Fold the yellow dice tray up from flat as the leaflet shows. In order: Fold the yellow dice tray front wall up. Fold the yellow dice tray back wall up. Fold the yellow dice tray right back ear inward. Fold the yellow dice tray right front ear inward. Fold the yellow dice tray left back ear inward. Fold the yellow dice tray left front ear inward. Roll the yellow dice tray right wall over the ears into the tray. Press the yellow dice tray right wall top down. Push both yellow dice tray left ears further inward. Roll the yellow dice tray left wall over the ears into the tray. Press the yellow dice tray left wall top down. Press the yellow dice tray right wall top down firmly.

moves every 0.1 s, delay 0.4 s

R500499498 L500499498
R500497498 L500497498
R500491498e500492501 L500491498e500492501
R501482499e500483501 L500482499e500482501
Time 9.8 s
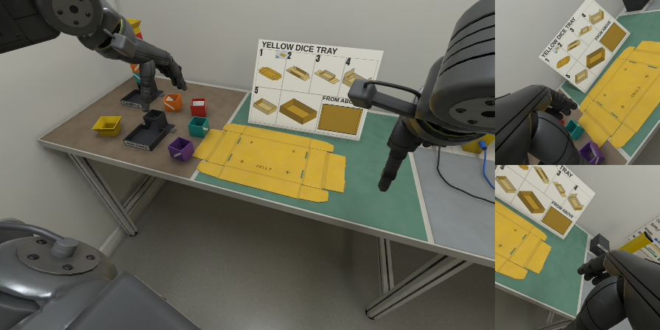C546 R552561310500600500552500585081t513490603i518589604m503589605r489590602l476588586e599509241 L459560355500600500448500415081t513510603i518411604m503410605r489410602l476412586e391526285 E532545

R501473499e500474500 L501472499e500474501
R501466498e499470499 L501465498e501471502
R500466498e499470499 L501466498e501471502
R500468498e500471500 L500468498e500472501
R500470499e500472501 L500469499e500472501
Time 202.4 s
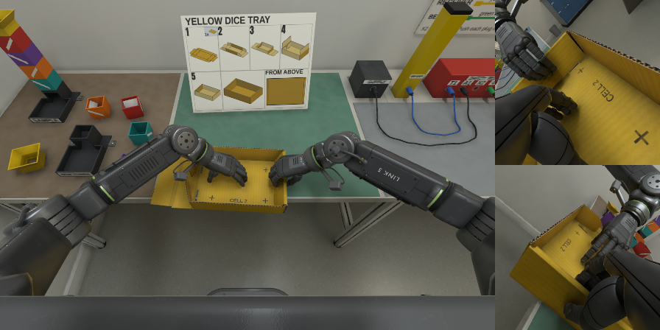C557 R524649326489599501401489505014t513529603i517556605m503556605r490555602l476554592e603594275 L484654331502600501400502509081t513511603i518411604m504410605r489410602l476412586e413603280 E500557

Rt502522490l500499500
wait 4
Lm500510503
hold
hold
hold
Rt503521491l501498499
hold
hold
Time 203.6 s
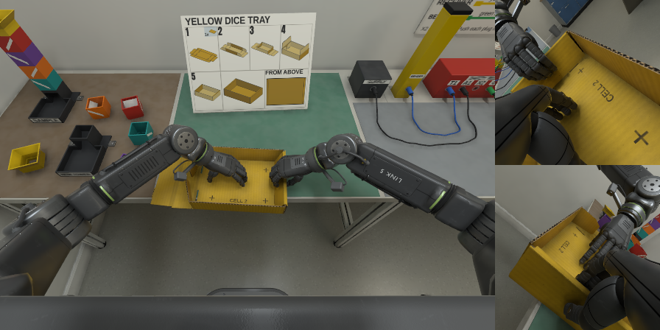C557 R524649326487599501401487505013t512530603i517555605m503556605r490555602l476554592e603595274 L484654331502600501400502509081t512510603i518411604m504410605r489410602l476412586e413603280 E500557

Rt503523490i500481493m501487495 Lm499510501
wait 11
Lm500510502
hold
hold
hold
hold
hold
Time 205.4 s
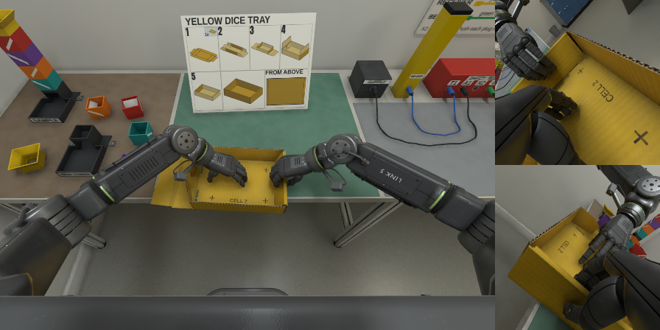C557 R524648326487599501401487506013t513529603i519554605m504555605r490555602l477553591e603595274 L484654331502600501400502509081t512510603i518411604m503410605r489410602l476412586e413603280 E500557

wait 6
R500499499500500499500t502520492i498484494m500490496
R497499499500500496500t501513496i498489496m500493497r500497499
R496501499500500493500t500504499i500496499m500498499r500499500l500499500
R494504499500500490500t500500499i501501500m500501500r500501500l500501500
R494508500499500488500t500500499i501502500m500502500r500502500l500502500 Lm500509502
R494510500499500486500i501501500m500501500r500501500
R495511500499500487500t500502500i500501500m500501500r500501500l500502500
R496509500500500488500t501502500r500501500
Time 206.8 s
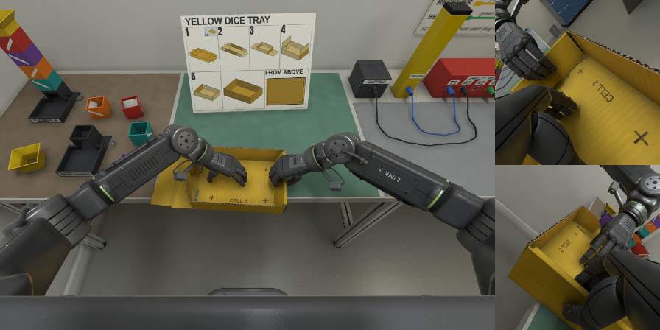C557 R524648326489599501401489506014t513528603i518554605m504555605r490554602l477553591e602594275 L484654331502600501400502509081t512510603i518411604m503411605r489410602l476412586e413603280 E500557

R497507500500500492500m500501500
Rt501504500i499499500m500499500r500498500l500499500
R501503499500500500500t502517495i498492498m500495499r500496500 Lm500508502
R503502499500500503500t503529489i498486496m500492498
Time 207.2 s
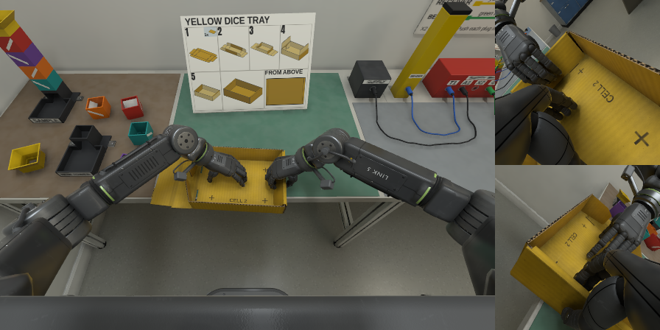C557 R523651326503600500400503506021t512524603i519557605m504557605r490556602l477554591e599594279 L484654331502600501400502509081t512510603i518411604m503411605r489410602l476412586e413603280 E500557

R504501499500500506500t504533485i499484495m500491497
R505501499500500508500m500490497r500495499
R505501499500500509500t504530486i500483494
R505501499500500510500t503528487r501494498
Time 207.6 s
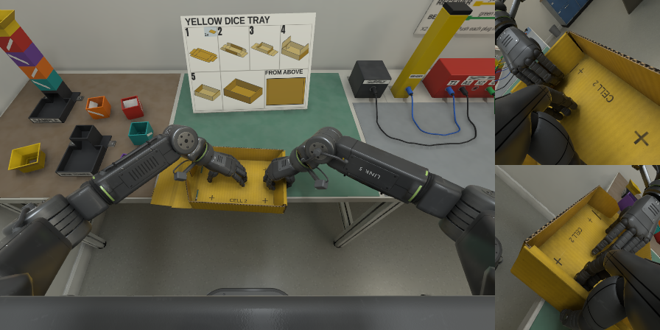C557 R522652326510600500401510506022t513522604i518557605m504557605r490556602l477554591e597594281 L484654331502600501400502509081t512510603i518411604m503411605r489410602l476412586e413603280 E500557

R504500499501500509500m500491497r501494498
R503500500501500508500
R502499500t503524489i499485495m500491497l500499500
R500498500i499486495m500492497l500497500 Lm500506501
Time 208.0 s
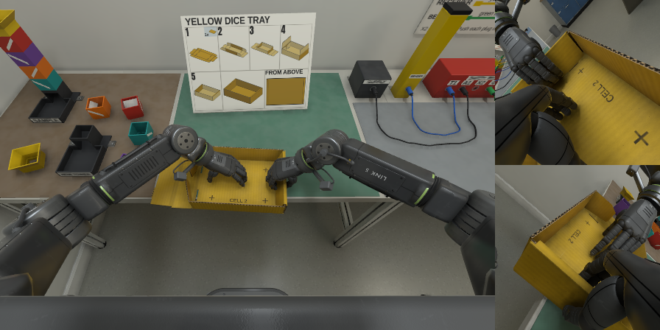C557 R524652326503600500400503505015t513528603i518555605m504556605r489555602l477554591e599595278 L484654331502600501400502509081t512510603i518411604m503411605r489410602l476412586e413603280 E500557

Rl500496500
Rt503521490i498485494m501491497 Lm500506501
Rt503522489i498484494l500499500
Lm500505501
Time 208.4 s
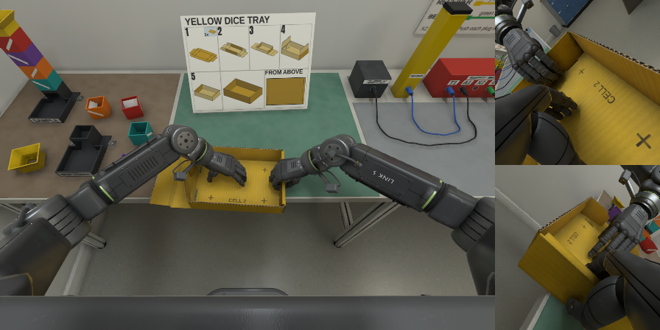C557 R525653326494600501400494505004t513535601i518551604m503551604r490552601l477554591e601595275 L484654331502600501400502509081t512510603i518411604m503412606r489410602l476412586e413603280 E500557

Rt503523489m500490496l500499500 Lm500505502
hold
Lm500505502
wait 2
Rt502523488l501498499
Lm500504501
hold
Lm500504502
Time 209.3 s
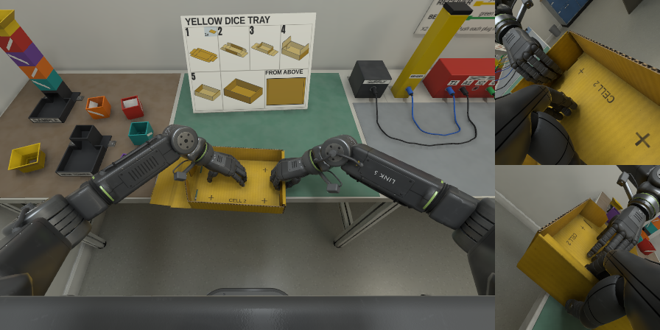C557 R525652326493600501400493505004t513534603i519550605m504550605r490551601l477551591e601595275 L484654331502600501400502509081t512510603i518411604m504411605r489410602l476412586e413603280 E500557

hold
hold
Rl500499500
Lm499503501
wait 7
Lm500502501
hold
hold
hold
Rt501522489m500490495 Lm500502502
hold
hold
hold
hold
R499501500500501498500
R499502499500501496500 Lm499502501
R498503499500500495500
R498504500499500494500
R499505500499500494500 Lm500501501
R499506500499500494500
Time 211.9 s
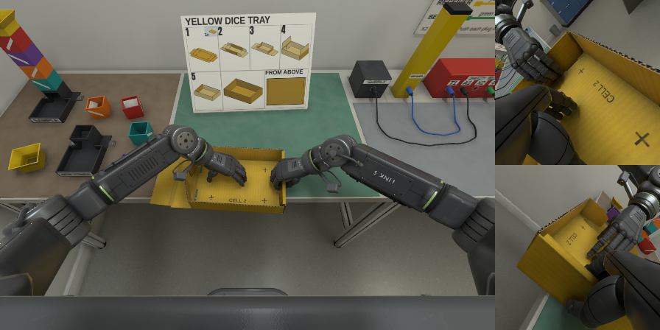C557 R525652326494600501400494506004t512534603i519550605m503550605r490551601l477552592e601595275 L484654331502600501400502509081t512510603i518411604m503411606r489410602l476412586e413603280 E500557

R499506499500500495500
hold
hold
hold
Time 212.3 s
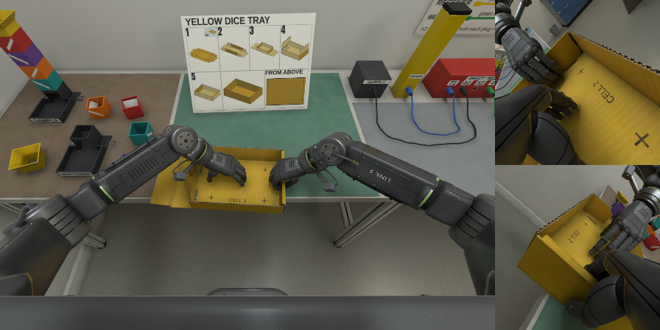C557 R524653326499600501400499506004t512534603i519550605m503550605r490551601l477551591e600595277 L484654331502600501400502509081t512510603i518411604m503411606r489410602l476412586e413603280 E500557

Lm500501500
hold
hold
Lm500501501
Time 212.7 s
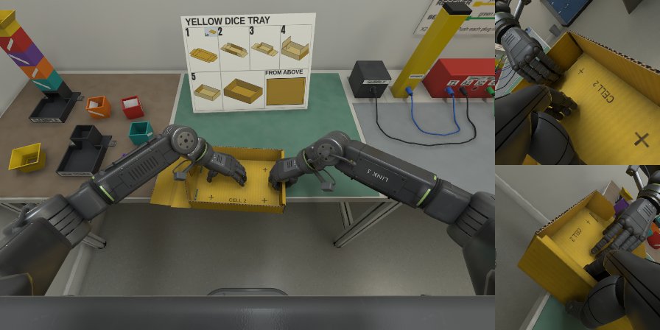C557 R524653327503600501400503506004t512533603i519549604m503550604r490550601l477551591e600595278 L484654332502600501400502509081t512510603i518411604m503411605r489410602l476412586e413603280 E500557

Lt501500500
hold
Lm500501502
hold
hold
hold
hold
hold
Lm501500501
hold
hold
hold
hold
hold
hold
Lm500500501
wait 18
Lm501500500
hold
Ri498486494m500492497r499499500
Lm500500501
hold
hold
hold
Ri500485493m501492496
hold
hold
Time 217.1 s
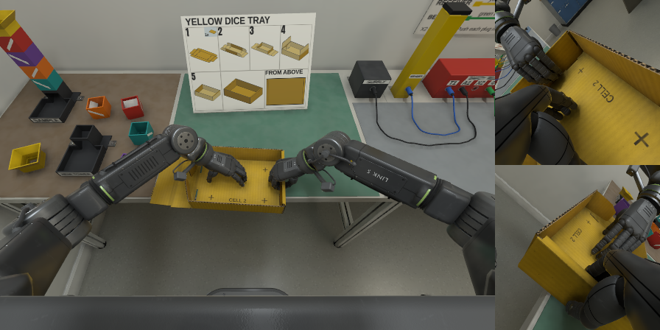C557 R524653326503600501400503506004t511533603i516549604m503549604r489550601l477551591e600595278 L484654332502600501400502509081t513510603i518411604m503410605r489410602l476412586e413603280 E500557

hold
hold
hold
hold
hold
Lm501501502
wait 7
R501504500499500501500 L501500499499498503500
R501502500499500502500 L501494499499496502500
R501501500500500502500 L501484500499495501500m501500500
R500500500500500503500 L501472501500495500500
R500500500 L498461500500495498500m499499499
L494455498500493495500
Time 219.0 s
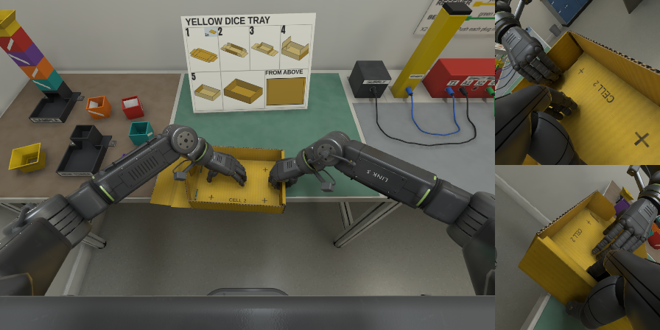C557 R524653326503600501400503506004t511533603i515549604m503549604r489550601l477551591e600595278 L484654332502600501400502508081t513510603i518411604m503411606r489410602l476412586e413603280 E500557

R500500499 L487455494500489491500
L481459490500485488500
R500500499 L480471487501483488500
R501499500500499500500 L481483485501483490500
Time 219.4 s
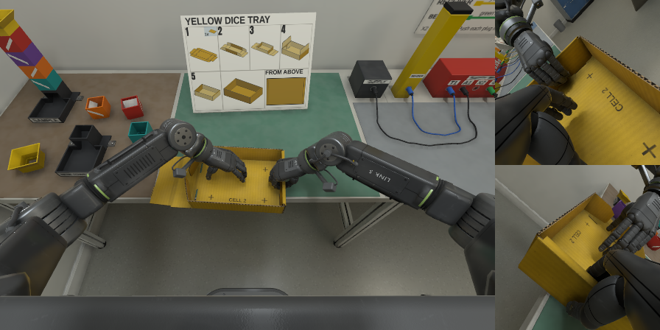C557 R524653326501600500400501505004t511533603i515549604m503550604r489551601l477551591e600595277 L484649331501600501400501504081t513510603i518411604m504411606r489410602l476412586e411601280 E500557

R502499502500497500500 L483492484502483491500e471495468
R503499504500496500500 L484496483502483492500
R504499505500495500500 L484498482502483492500
R504499505501495500500t502523489i502484493 L483499480502484492500
